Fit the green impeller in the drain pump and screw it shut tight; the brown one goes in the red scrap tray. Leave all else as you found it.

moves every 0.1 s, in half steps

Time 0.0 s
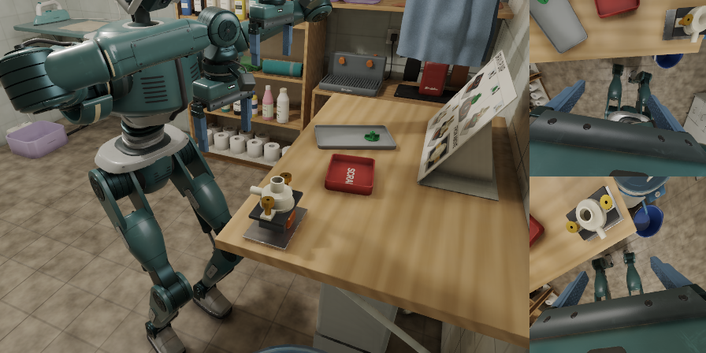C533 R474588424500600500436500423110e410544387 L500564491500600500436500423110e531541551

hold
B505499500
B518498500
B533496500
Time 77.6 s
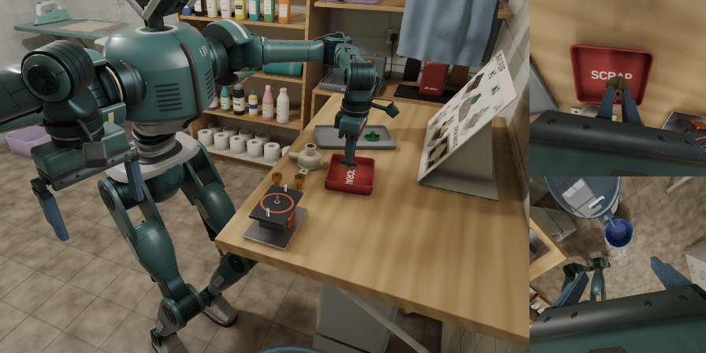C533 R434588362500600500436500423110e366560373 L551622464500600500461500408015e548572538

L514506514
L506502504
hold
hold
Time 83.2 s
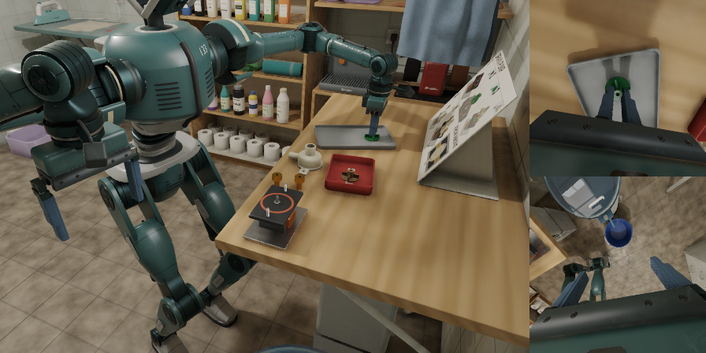C533 R434588362500600500436500423110e365560373 L581632524500600501460501408014e531572579

hold
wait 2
L497484497
L491468489
L471462462
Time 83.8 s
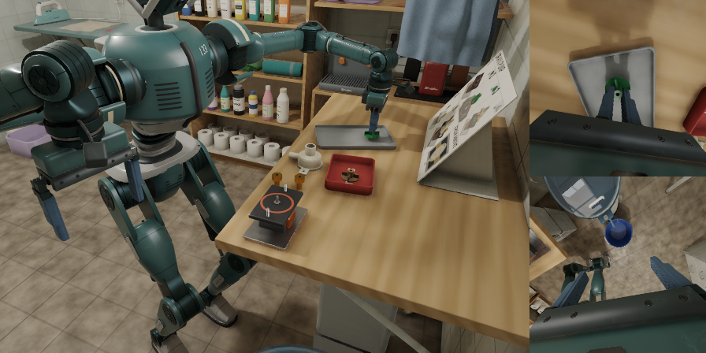C533 R434588362500600500436500423110e365560373 L579627522500600501460501408014e531571580

L451466434
L439472415
L433478411
L430482410e531496455
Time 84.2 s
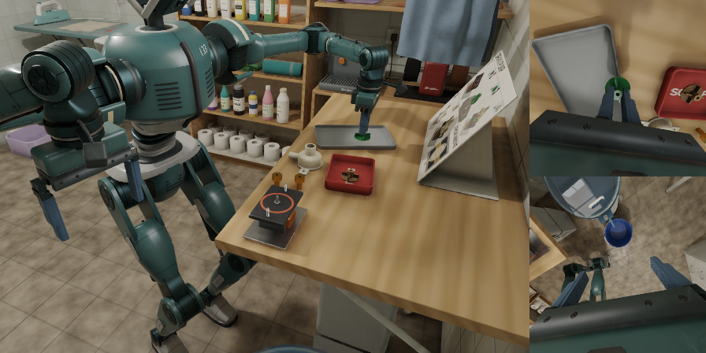C533 R434588362500600500436500423110e365560373 L567622505501600501460501408014e535572574

L429482408e532494448
L431482407e534494441
L431482407e534496430
L432482409e532496426
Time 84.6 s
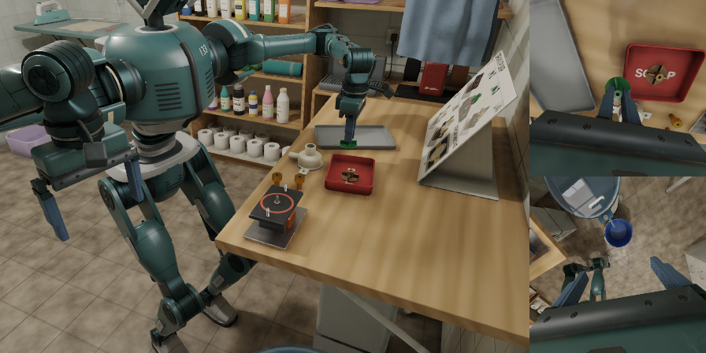C533 R434588362500600500436500423110e366560373 L552618486501600501460501408014e542570561

L432482409e528496417
L432482409e524494412
L431480407e520490401
L432482409e513488401
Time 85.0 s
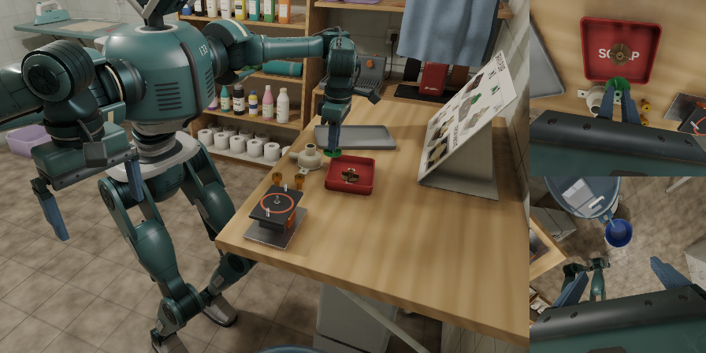C533 R434588362500600500436500423110e366560373 L538614467501600501460501408014e547569542

L432482409e506490396
L432482409e499490392
L431482407e491484395
L431484407
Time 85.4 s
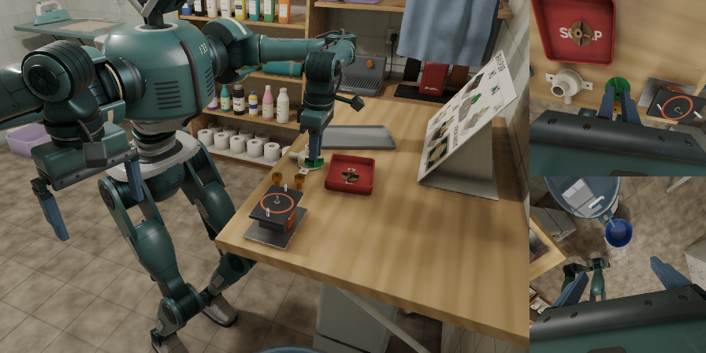C533 R434588362500600500436500423110e365559373 L524611447501600501460501408014e547566520

L433482407
L433480407
L432482409
L436488414
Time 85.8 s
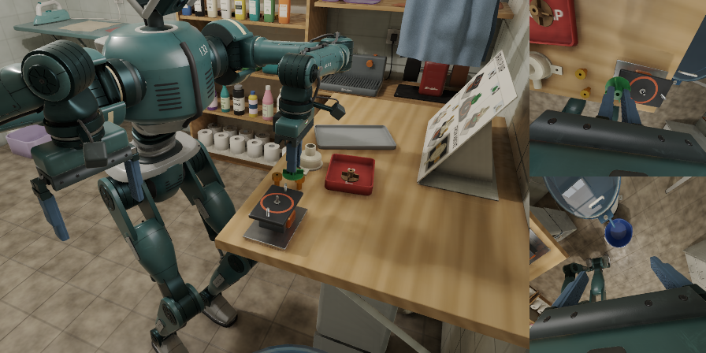C533 R434588362500600500436500423110e366560373 L510607428500600501460501408014e540564498

L444496422e454488421
L460508445
L476514469
L490516487
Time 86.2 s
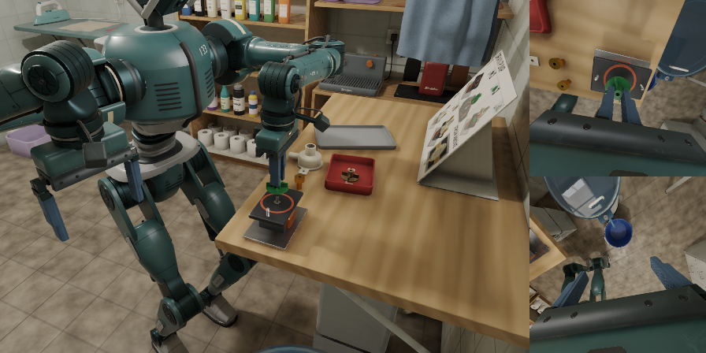C533 R434588362500600500436500423110e366560373 L502609418500600501460501408014e533563486

L500512496
L502508499
L501506502
L500504500
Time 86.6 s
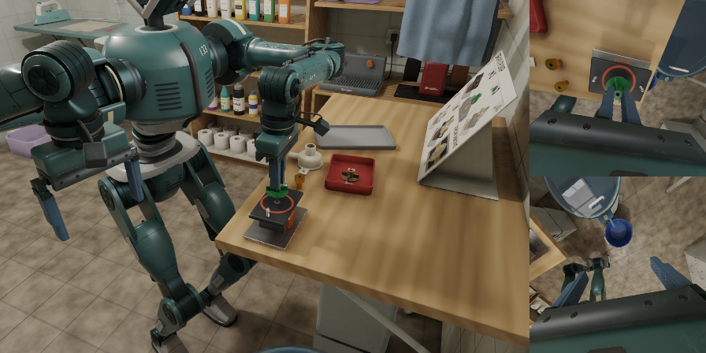C533 R434588362500600500436500423110e366560373 L502610418500600500460500408014e533564485

L500504500
hold
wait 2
L500502500
L501504497
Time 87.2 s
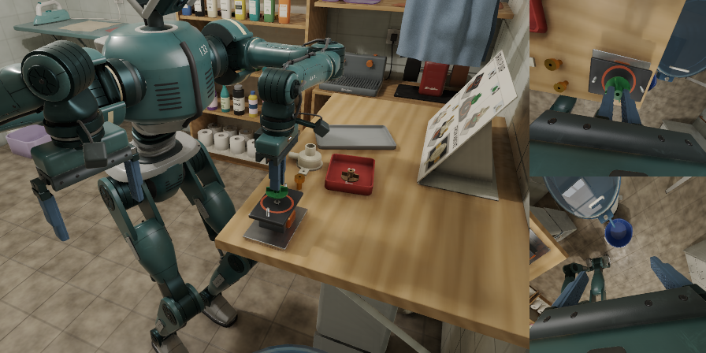C533 R434588362500600500436500423110e365560373 L502611418500600500460500408014e533564485

L501506497498500501500
L501508497
L500510500
L500512500
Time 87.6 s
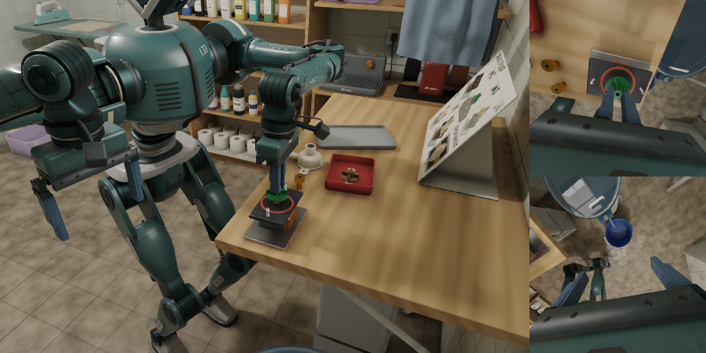C533 R434588362500600500436500423110e365560373 L503612417500600500460500408014e533565485

L500512500
L502510499
L500510500
L500510500
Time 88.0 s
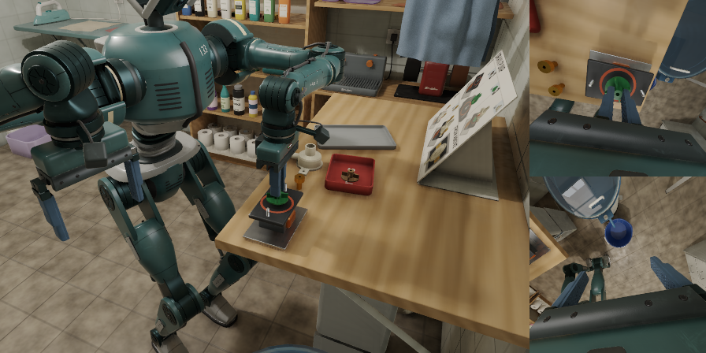C533 R434588362500600500436500423110e365560373 L503615417500600500460500408014e533566485

L500512500
L500512500
L500508500
L500504500
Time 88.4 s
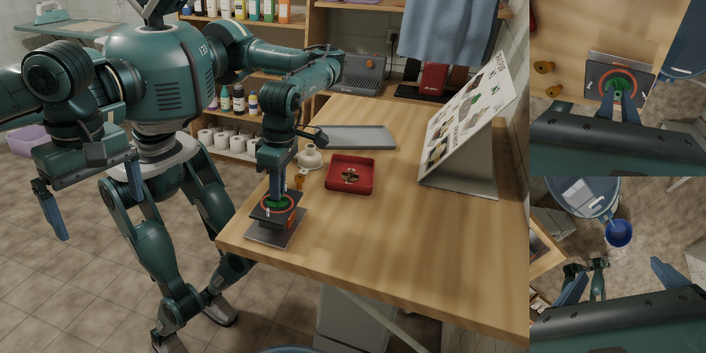C533 R434588362500600500436500423110e366560373 L503617417500600500460500408014e533568485

hold
hold
L500502500500500500514
hold
hold
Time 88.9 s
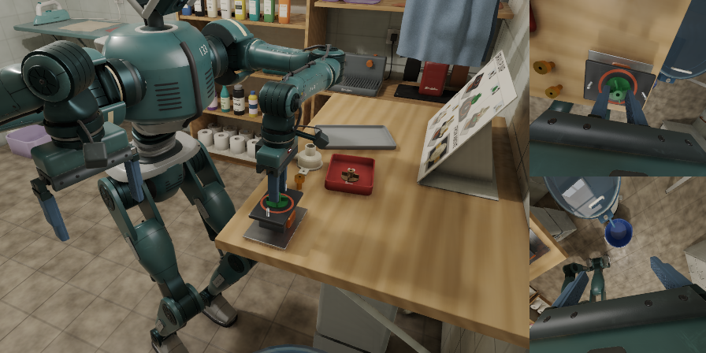C533 R434588362500600500436500423110e365560373 L503617417500600500460500408028e533568485

hold
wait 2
L501482502500500500514
L504466509
L515460537
